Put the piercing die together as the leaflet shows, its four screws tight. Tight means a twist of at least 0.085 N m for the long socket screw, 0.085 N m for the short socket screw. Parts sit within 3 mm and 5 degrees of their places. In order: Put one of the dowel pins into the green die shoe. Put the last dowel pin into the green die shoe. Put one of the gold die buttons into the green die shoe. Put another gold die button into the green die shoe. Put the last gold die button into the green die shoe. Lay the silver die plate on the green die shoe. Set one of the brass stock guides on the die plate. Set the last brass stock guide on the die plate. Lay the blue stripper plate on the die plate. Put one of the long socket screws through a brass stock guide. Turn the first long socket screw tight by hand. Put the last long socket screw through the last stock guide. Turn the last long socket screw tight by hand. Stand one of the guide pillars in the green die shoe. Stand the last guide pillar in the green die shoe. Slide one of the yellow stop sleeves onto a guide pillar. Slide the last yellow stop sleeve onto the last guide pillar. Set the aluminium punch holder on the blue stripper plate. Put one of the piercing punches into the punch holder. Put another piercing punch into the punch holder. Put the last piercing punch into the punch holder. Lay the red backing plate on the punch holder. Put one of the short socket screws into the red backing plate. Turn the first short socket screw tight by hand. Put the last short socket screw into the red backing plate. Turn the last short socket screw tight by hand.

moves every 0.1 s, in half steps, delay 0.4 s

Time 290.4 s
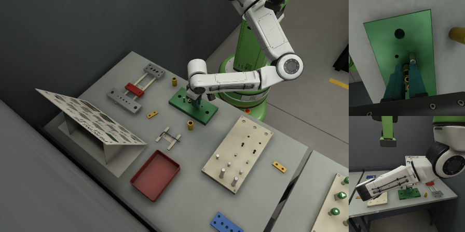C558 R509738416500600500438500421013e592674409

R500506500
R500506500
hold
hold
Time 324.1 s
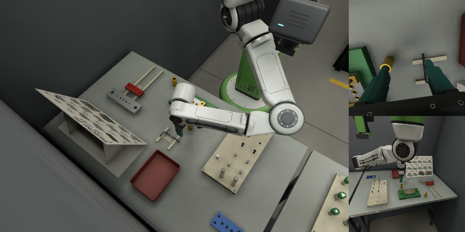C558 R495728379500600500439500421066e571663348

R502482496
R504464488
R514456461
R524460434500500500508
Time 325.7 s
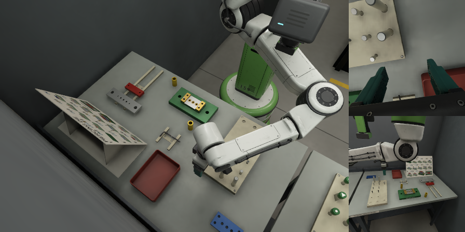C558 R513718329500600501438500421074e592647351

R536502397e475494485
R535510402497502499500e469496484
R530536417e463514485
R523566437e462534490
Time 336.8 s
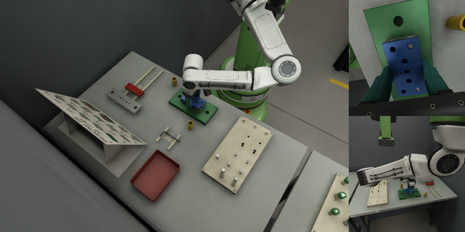C558 R505735419500600500438500421056e584664397

hold
R500496500
hold
hold
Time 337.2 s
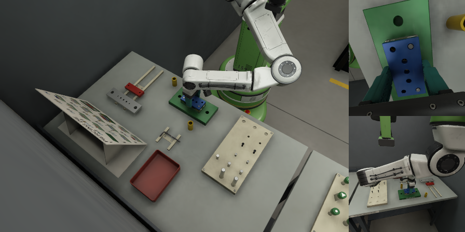C558 R505735419500600500438500421056e584664397

hold
R500500500500500500510
R500500500500500500509
hold
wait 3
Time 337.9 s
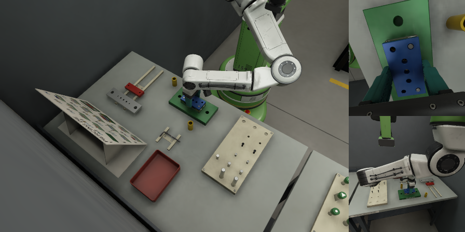C558 R505735419500600500438500421056e584664397

R500494500
R503480498
R512470488
R532468467
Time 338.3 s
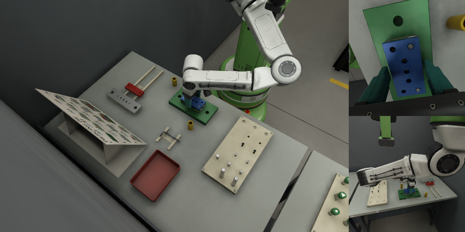C558 R505735419500600500438500421065e584664397

R549474445
R563486430
R568496422
R569500421
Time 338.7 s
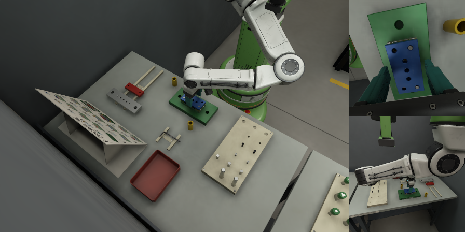C558 R509730416500600500438500421065e588660397

R568500422500500500463
R568500422
R569498421
R569498421
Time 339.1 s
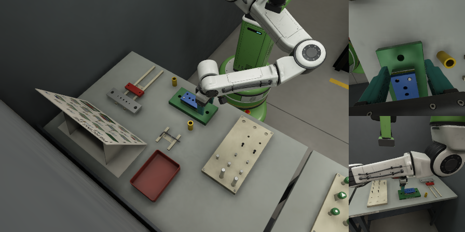C558 R521728402500600500438500421065e600652401

R569500421
R569500421
R566502423
R559506432
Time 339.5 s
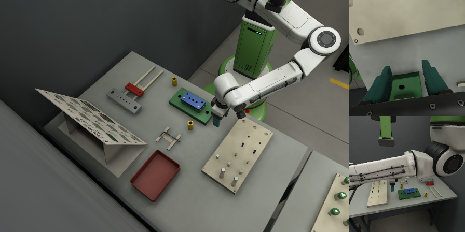C558 R537728383500600500438500421047e612645408

R549510445e505496504
R531516465
R516516484
R506510494
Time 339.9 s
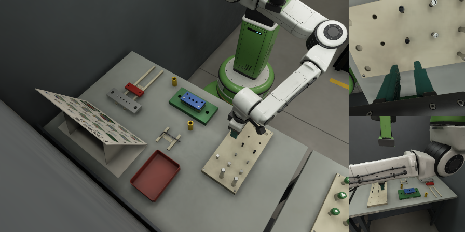C558 R550729368500600500438500421028e615643411

hold
hold
hold
hold
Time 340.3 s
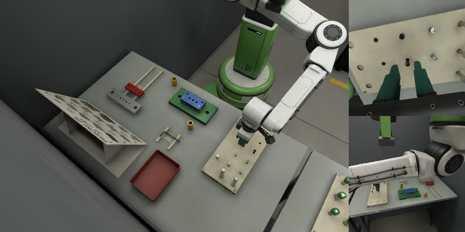C558 R556732362500600500438500421028e615644412

R498510501
R498522501
R498526501
R499520498
R499510498
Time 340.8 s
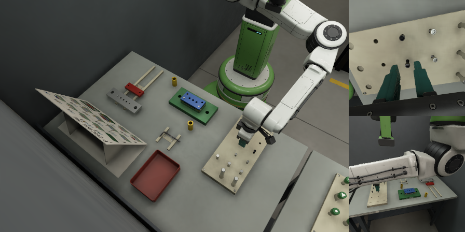C558 R556733362500600500438500421028e615644412

R500504500
hold
R501500502500500500472
hold
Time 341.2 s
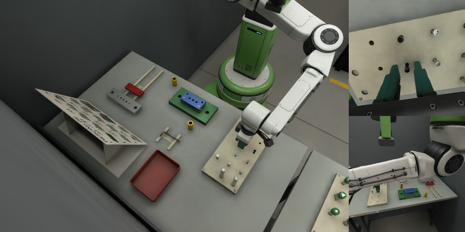C558 R556737362500600500438500421028e614647411

hold
hold
hold
hold
hold
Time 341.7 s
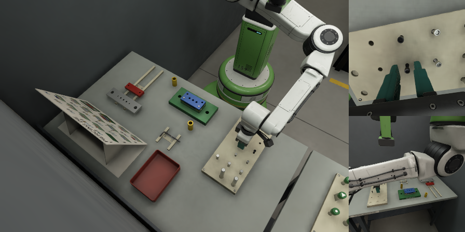C558 R556737362500600500438500421028e614647411

hold
R500490500
R500472500
R498452501
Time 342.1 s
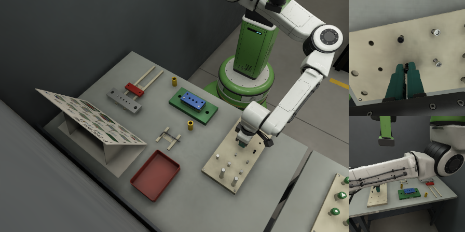C558 R556737362500600500438500421009e614647411

R497436502e511458498
R487432517
R472438535
R454458556
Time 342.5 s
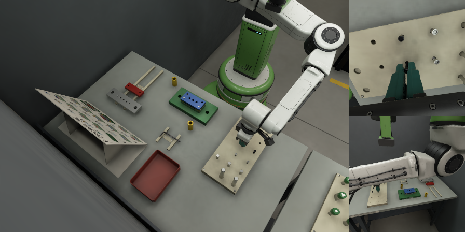C558 R556732362500600500438500421009e615644412

R440480571
R432492578e485500483
R432498581e479502477
R432498581
